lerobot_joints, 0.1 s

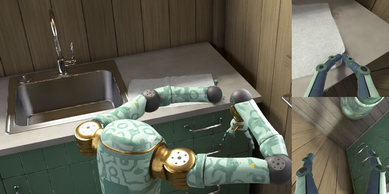R joints 110 76 -74 125 110 -111 -37, 303 -258 986, 0 0 -100, 0 100 0, 83, tips 0 -50 96, 0 49 97. L joints 104 -10 -105 44 -129 69 -8, 625 -53 930, 78 22 -59, 26 -96 -1, 0, tips 0 8 99, 0 -2 99. Torso joints 272. Camera -764 -604 1856, 71 47 -52, 51 -86 -7
{"right_j1.pos": 110.4, "right_j2.pos": 76.2, "right_j3.pos": -74.0, "right_j4.pos": 125.2, "right_j5.pos": 109.6, "right_j6.pos": -111.0, "right_j7.pos": -36.9, "right_grip.pos": 100, "right_thumb_x.pos": 0.0, "right_thumb_y.pos": -49.5, "right_thumb_z.pos": 96.4, "right_index_x.pos": 0.0, "right_index_y.pos": 49.0, "right_index_z.pos": 96.9, "left_j1.pos": 103.7, "left_j2.pos": -10.3, "left_j3.pos": -104.9, "left_j4.pos": 44.2, "left_j5.pos": -128.6, "left_j6.pos": 68.6, "left_j7.pos": -7.9, "left_grip.pos": 0, "left_thumb_x.pos": 0.0, "left_thumb_y.pos": 7.7, "left_thumb_z.pos": 98.6, "left_index_x.pos": 0.0, "left_index_y.pos": -2.4, "left_index_z.pos": 98.5, "t1.pos": 271.7}

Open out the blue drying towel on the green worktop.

{"right_j1.pos": 110.4, "right_j2.pos": 76.4, "right_j3.pos": -73.9, "right_j4.pos": 125.3, "right_j5.pos": 109.6, "right_j6.pos": -111.0, "right_j7.pos": -37.0, "right_grip.pos": 100, "right_thumb_x.pos": 0.0, "right_thumb_y.pos": -49.5, "right_thumb_z.pos": 96.5, "right_index_x.pos": 0.0, "right_index_y.pos": 49.0, "right_index_z.pos": 96.9, "left_j1.pos": 105.5, "left_j2.pos": -9.0, "left_j3.pos": -104.2, "left_j4.pos": 46.7, "left_j5.pos": -127.9, "left_j6.pos": 70.1, "left_j7.pos": -8.1, "left_grip.pos": 0, "left_thumb_x.pos": 0.0, "left_thumb_y.pos": -4.8, "left_thumb_z.pos": 93.1, "left_index_x.pos": 0.0, "left_index_y.pos": 11.6, "left_index_z.pos": 91.6, "t1.pos": 271.9}
